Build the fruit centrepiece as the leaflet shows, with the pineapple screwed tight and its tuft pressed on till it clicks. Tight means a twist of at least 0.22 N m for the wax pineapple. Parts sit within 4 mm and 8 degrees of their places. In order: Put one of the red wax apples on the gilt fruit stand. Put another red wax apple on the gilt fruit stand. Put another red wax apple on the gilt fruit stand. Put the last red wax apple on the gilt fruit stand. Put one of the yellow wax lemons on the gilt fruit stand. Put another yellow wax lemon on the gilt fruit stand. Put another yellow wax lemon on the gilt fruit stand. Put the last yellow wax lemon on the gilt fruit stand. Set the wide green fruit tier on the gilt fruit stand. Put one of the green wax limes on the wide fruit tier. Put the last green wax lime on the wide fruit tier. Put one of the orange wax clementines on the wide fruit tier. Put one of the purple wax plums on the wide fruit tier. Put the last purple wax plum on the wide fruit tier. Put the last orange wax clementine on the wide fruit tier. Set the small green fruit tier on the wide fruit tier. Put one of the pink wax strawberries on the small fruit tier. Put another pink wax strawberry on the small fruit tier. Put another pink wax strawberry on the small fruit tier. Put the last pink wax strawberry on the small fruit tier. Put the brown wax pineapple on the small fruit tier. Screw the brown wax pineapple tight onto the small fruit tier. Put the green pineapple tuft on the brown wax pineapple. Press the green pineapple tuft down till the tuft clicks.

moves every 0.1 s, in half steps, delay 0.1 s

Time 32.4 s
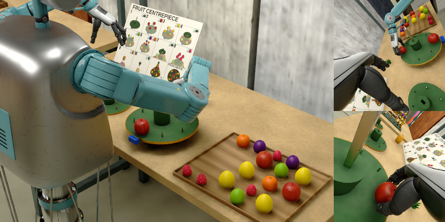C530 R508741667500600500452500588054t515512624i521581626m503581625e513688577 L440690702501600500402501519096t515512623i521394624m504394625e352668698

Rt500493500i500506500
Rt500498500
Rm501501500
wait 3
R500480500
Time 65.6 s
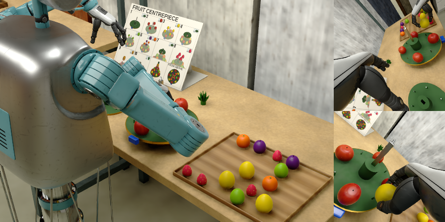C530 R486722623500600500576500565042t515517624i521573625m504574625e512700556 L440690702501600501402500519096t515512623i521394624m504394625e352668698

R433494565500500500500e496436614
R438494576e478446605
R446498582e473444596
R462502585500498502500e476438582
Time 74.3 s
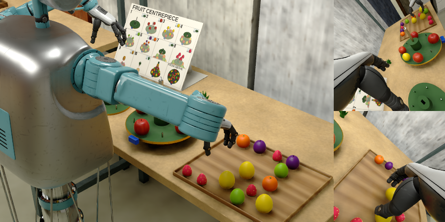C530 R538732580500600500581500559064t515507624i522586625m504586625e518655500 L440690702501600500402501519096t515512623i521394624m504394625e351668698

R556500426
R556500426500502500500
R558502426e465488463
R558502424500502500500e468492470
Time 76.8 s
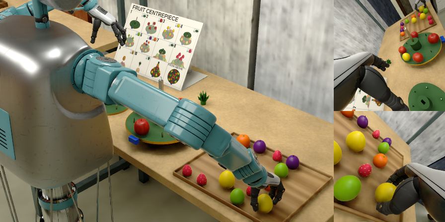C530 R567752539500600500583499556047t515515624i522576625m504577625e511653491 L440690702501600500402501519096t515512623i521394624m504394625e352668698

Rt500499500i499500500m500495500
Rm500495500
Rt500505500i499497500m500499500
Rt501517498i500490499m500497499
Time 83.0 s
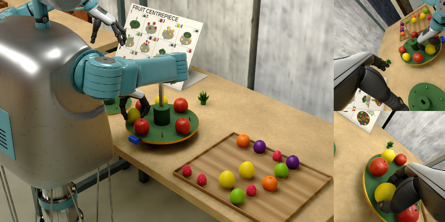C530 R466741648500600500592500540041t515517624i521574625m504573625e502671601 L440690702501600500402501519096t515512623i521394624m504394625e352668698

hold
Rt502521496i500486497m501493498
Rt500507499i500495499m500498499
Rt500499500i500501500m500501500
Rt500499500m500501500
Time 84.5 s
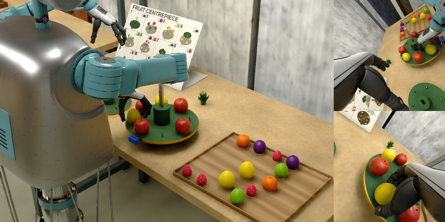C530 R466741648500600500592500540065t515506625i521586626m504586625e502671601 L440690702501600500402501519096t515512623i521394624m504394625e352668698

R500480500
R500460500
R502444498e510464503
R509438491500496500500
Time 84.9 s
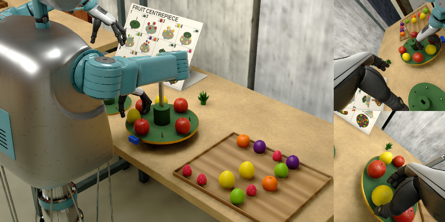C530 R466734648500600500592500540065t515506625i521586626m504586625e503667601 L440690702501600500402501519096t515512623i521394624m504394625e352668698

R524438474500488500500
R539448455500482500500
R551470438500478500500
R555490430498476500500e568470425
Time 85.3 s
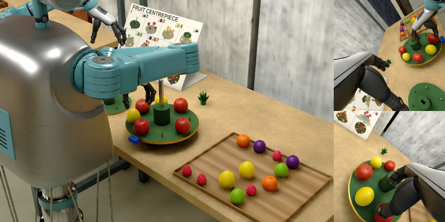C530 R472724641500600501587500549065t515506625i521586626m504586625e510661596 L440690702501600500402501519096t515512623i521394624m504394625e351668698

R563502430498476500500e567472413
R569506437500476500500e562474400
R574510445500476500500e556478390
R580512452498476500500e547478381
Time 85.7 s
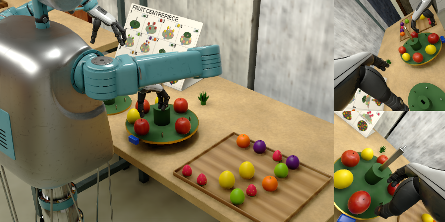C530 R487724626500600501576499565065t515506625i521586626m504586625e527654571 L440690702501600500402501519096t515512623i521394624m504394625e351668698

R581514456498478500500e535482376
R583512460500478500500e523482377
R585514460500476500500e513484377
R583514456500476500500e501498372
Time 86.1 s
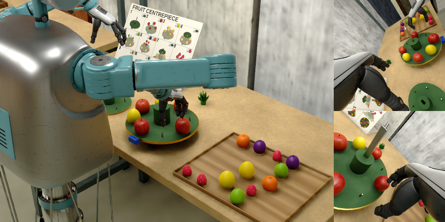C530 R502727618500600500565500576065t515506625i521586626m504586625e532651552 L440691702501600500402501519096t515512623i521394624m504394625e351667698

R580512450500476500500e489506371
R571512441500476500500e479512374
R563510432500476500500e469512379
R558508426502476500500e458508385
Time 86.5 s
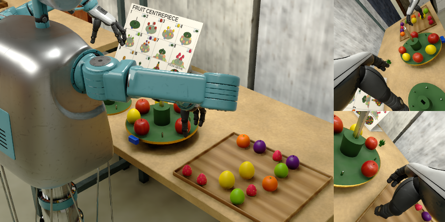C530 R518730606500600500550500586065t515506625i521586626m504586625e530651525 L440690702501600500402501519096t515512623i521394624m504394625e351668698

R554508422500478500500e452508394
R552508420500476500500
R550508419500476500500
R548508421500476498500
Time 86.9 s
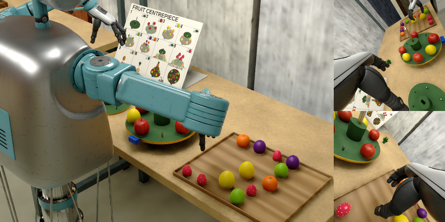C530 R529731590500600500535500594065t515506625i521586626m504586625e520653503 L440690702501600500402501519096t515512623i521394624m504394625e351668698

R548514421500476498500
R546522425498476500500
R539538437498476500500
R527554454500478500500
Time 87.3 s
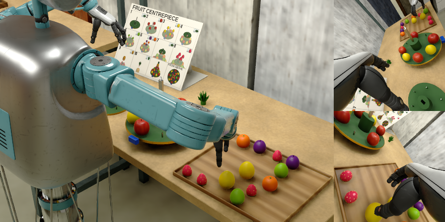C530 R539735573500600500519500598065t515506625i521586626m504586625e511654491 L440690702501600500402501519096t515512623i521394624m504394625e351668698

R516564473
R509562489
R502554496
R500542498
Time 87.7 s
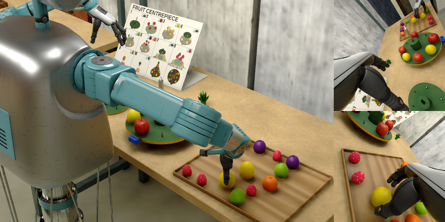C530 R542747568500600501512499599065t515506625i521586626m504586625e514654495 L440690702501600500402500519096t515512623i521394624m504394625e351668698

R500524500
hold
hold
hold
hold
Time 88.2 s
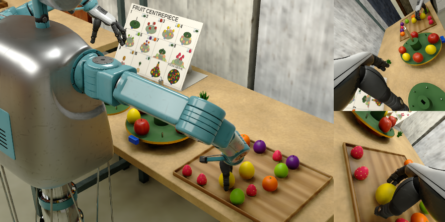C530 R542752568500600500512500599065t515506625i521586626m504586625e517655498 L440690702501600500402501519096t515512623i521394624m504394625e352668698

Rt500502500i500498500m500497500
Rt500504500i500495500m500495500
hold
Rt500504500i500495500m500495500
Rt500504500i500495500m500495500
Ri500495500m500495500
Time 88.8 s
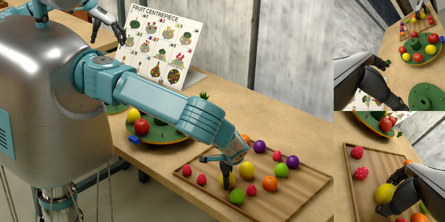C530 R542752568500600500512500599056t515510625i521582626m504581625e517655498 L440690702501600500402501519096t515512623i521394624m504394625e352668698

Rt500504500i500495500m500495500
Rt500504500i500495500m500495500
Rt500504500i500495500m500495500
Rt500500499i500495500m501500500
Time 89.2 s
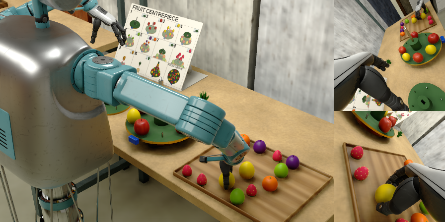C530 R542752568500600500512500599047t515514625i521576626m504575625e517655498 L440690702501600500402501519096t515512623i521394624m504394625e352668698

Rt500505499i500497499m500499499
Rt501516498i500492498m500496499
Rt502526496i499486497m500492498
Rt502527494i499484496m500491497
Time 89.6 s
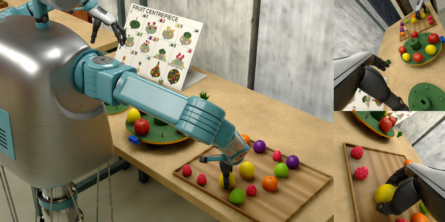C530 R542752568500600500512500599044t515515624i521573625m504574625e517655498 L440690702501600500402501519096t515512623i521394624m504394625e352668698

Rt502527494i499482496m501489497
R500498500
R500484500
R500468500
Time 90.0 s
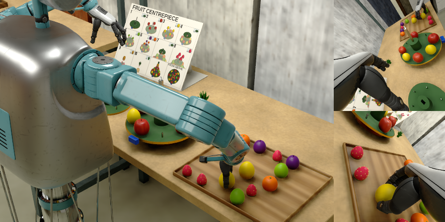C530 R542752568500600500512500599042t515517624i521573625m504574625e517655498 L440690702501600500402501519096t515512623i521394624m504394625e352668698

R500452498t501520496i499487497m500492498
R500440500t501519496
R493430512500498500500
R482428525
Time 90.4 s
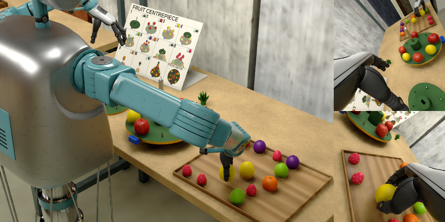C530 R542740568500600500512499599042t515516624i521573625m504574625e511653491 L440690702501600500402501519096t515512623i521394624m504394625e351668698

R465444544
R451462561500498500500t501523496i500486497m501492498
R447482570t501525495i500484497m501491498
R446494574500498500500t502528493i500483495m501490497
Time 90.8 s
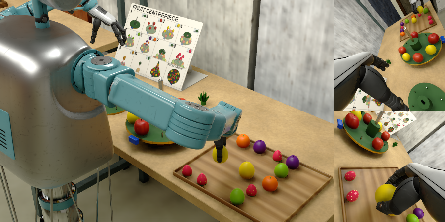C530 R536730576501600500510500599042t515516624i521573625m504573625e511653492 L440690702501600500402501519096t515512623i521394624m504394625e351668698

R444500574
R442500574500498502500t502525494i499485496m500490497
R441498572t502527494i498483496m500489497
R439498570500498500500
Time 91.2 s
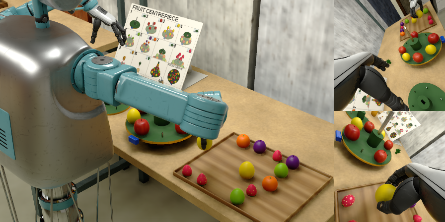C530 R524730592500600500509500600042t515516624i522572625m504574625e520653502 L440690702501600501402500519096t515512623i521394624m504394625e352668698

R435496565502498500500t501520496i499487497m500492498
R433494561t502522496i500486497m500491498
R431492561502498500500t502525494i500485496
R429494559500498500500t502528494i499483496m501489497
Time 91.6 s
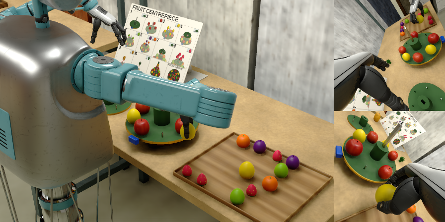C530 R509729608500600500507500600042t515516624i522572625m504573625e528657520 L440690702501600501402500519096t515512623i521394624m504394625e352668698

R432498555500498500500
R438502552
R447510542t502524495i499485496m500490497
R460520531t501519496i499488497m500492497e502520556
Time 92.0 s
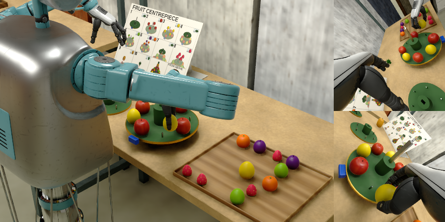C530 R495729620500600500506500600042t515516624i521572625m504573626e531662536 L440690702501600501402500519096t515512623i521394624m504394625e352668698

R477528516
R490530505m501492498
R496520500
hold
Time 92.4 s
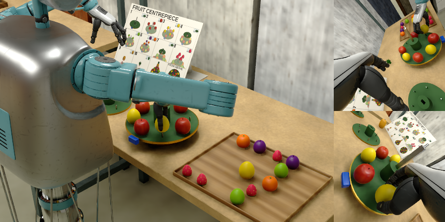C530 R491734623500600500506500600042t515516624i521572625m504573625e531666541 L440690702501600500402500519096t515512623i521394624m504394625e352668698

hold
hold
R504500504
R503502510
hold
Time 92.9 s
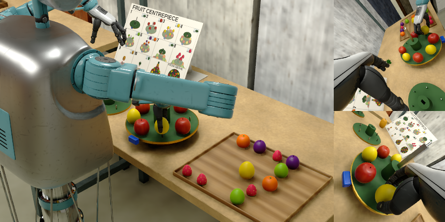C530 R491735623500600500506500600042t515516624i521572625m504573625e531666541 L440690702501600500402501519096t515512623i521394624m504394625e352668698

R500500502
hold
hold
hold
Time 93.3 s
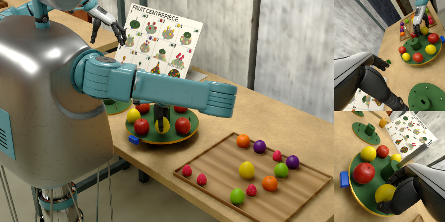C530 R491735624500600500506500600042t515516624i521572625m504573625e531666542 L440690702501600500402501519096t515512623i521394624m504394625e352668698

R500504500
R500506500
R500508500
R500510500
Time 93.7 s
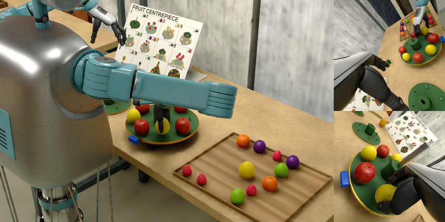C530 R491736624500600500506500600042t515516624i521572625m504573625e531666542 L440690702501600500402501519096t515512623i521394624m504394625e351668698

R500514500
R502514500
R502514500
R500516500
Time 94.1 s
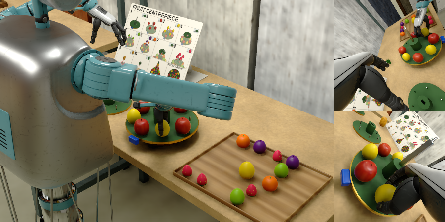C530 R492738624500600500506500600042t515516624i521572625m504573625e530668542 L440690702501600500402501519096t515512623i521394624m504394625e351668698

R500516500
hold
hold
Rt502523496i499487497m500491497
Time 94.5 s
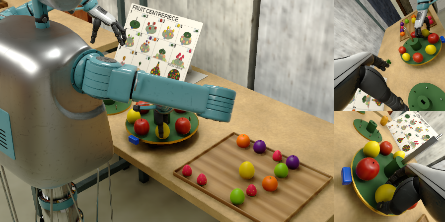C530 R491741624500600500506500600042t515516624i521572625m504573625e530669542 L440690702501600500402501519096t515512623i521394624m504394625e352668698

Rt501520497i500489498m500492498
Rt501515498i500491498m500494498
Rt500505500i500497500m500498500
Rt500499500i500501500m500501500
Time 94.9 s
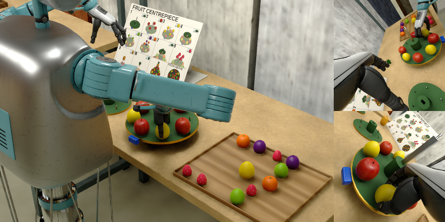C530 R491741624500600500506500600042t515515624i522572625m504573625e530669542 L440690702501600500402501519096t515512623i521394624m504394625e352668698

Rt500499500i499502500m500502500
Rt500499500i500502500m500502500
Rt500498500i500502500m500503500
R500502500t500495500i500507500m500507500
Rt500491500i500512500m500511500
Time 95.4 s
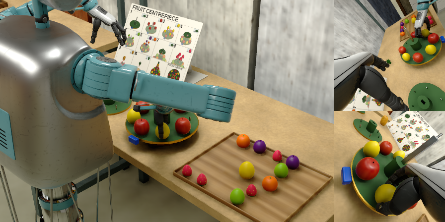C530 R492741624500600500506500600048t515512625i521575625m504576626e530669542 L440690702501600500402501519096t515512623i521394624m504394625e352668698

R500500500t500494500
Rt500498500
hold
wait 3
R500480500
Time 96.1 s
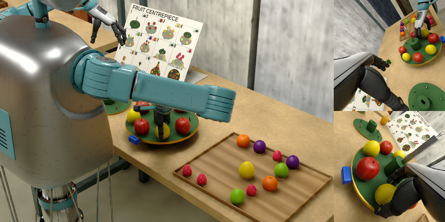C530 R492741624500600500506500600065t515507625i521586625m504586625e530669542 L440690702501600500402501519096t515512623i521394624m504394625e352668698

R502460500
R510444495500498500500
R523442488500496500500
R548454473500490500500e504446448
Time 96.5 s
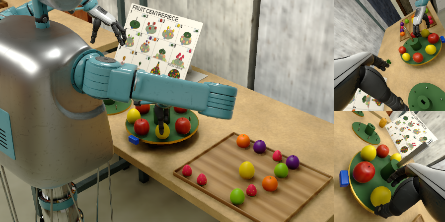C530 R493732623500600501505499600065t515507625i521586625m504586625e531663538 L440690702501600500402501519096t515512623i521394624m504394625e351668698

R569474459498484500500
R584492452500482500500
R586504450500482502500
R584508450500482500500
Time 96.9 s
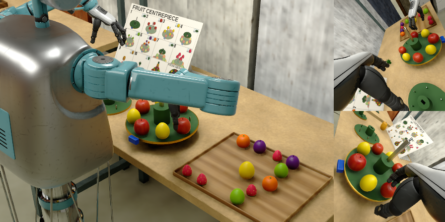C530 R508728615500600501494499600065t515507625i521587625m504586625e529654523 L440690702501600500402501519096t515512623i521394624m504394625e351668698

R580510450500480500500
R580508448500480500500
R580506446500480500500
R580506446498480500500
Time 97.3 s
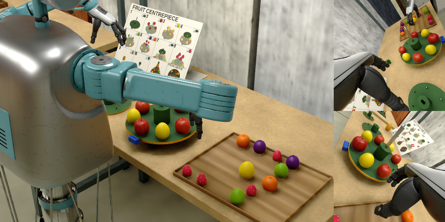C530 R523729605500600501482499598065t515507625i521587625m504586625e527653516 L440690702501600500402501519096t515512623i521394624m504394625e351668698

R580508444498480500500
R578508446500480500500
R580508446500480498500
R582512448500480498500
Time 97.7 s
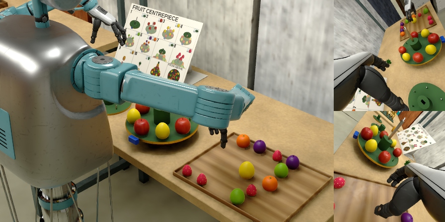C530 R540731593499600500469499595065t515507625i521587625m504586625e525654511 L440690702501600500402501519096t515512623i521394624m504394625e351668698

R580520450500482500500
R567540457498482500500e515514539
R553560468498484498500
R531568482498490498500
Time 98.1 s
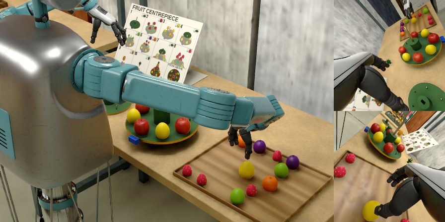C530 R555735582499600501456499590065t515507625i521587625m504586625e526656516 L440690702501600501402501519096t515512623i521394624m504394625e351668698

R513568491
R504558496
R500546498500500498500
R500526502
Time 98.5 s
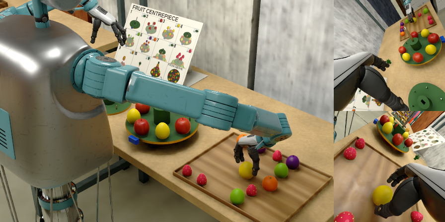C530 R560749579499600500452500588065t515507625i521587625m504586625e528663523 L440690702501600500402500519096t515512623i521394624m504394625e351668698

hold
R500500500
hold
Rt500503500i500497500m500497500
Rt500505500i500495500m500495500
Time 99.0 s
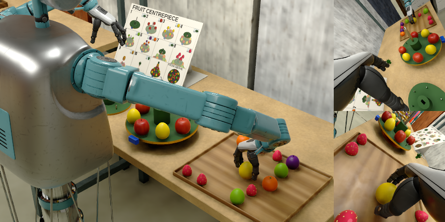C530 R560752580500600500452500588065t515507625i521587625m504586625e528665524 L440690702501600500402501519096t515512623i521394624m504394625e351668698

Rm500495500
Rt500504500i500495500m500495500
Rt500504500i500495500m500495500
Rt500504500i500495500m500495500
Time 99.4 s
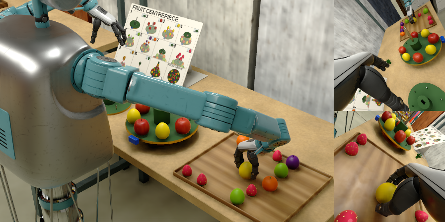C530 R560752580500600500452500588054t515512625i521581625m504580626e528665524 L440690702501600500402501519096t515512623i521394624m504394625e351668698

Rt500504500i500495500m500495500
Rt500504500i500495500m500495500
Rt500499500i500495500m500494500
Rt500505499i500497499m500498499
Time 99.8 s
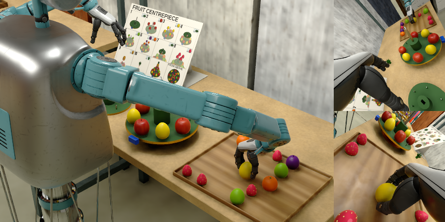C530 R560752580500600500452500588046t515514625i521576626m504575626e528665524 L440690702501600500402501519096t515512623i521394624m504394625e351668698

Rt501516497i499492498m500496498
Rt502528494i499487497m500495498
Rt502527494i499485497m500492498
Rt502527494i499483496m501490497
